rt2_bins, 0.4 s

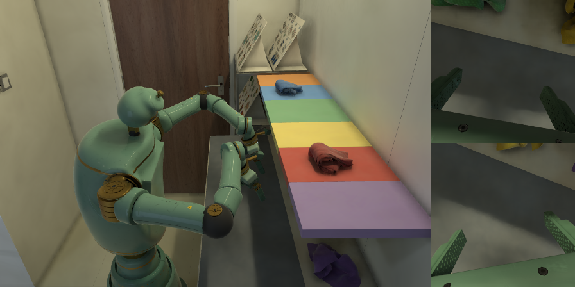R 501 -13 1023, 35 20 -91, 57 -82 4, 110. L 562 234 982, 37 0 -93, 0 -100 0, 110. Base. Camera 409 -979 1767, -3 87 -49, 100 2 -3

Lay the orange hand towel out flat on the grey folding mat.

0 128 128 128 128 128 128 0 128 128 128 128 128 128 0 128 194 129
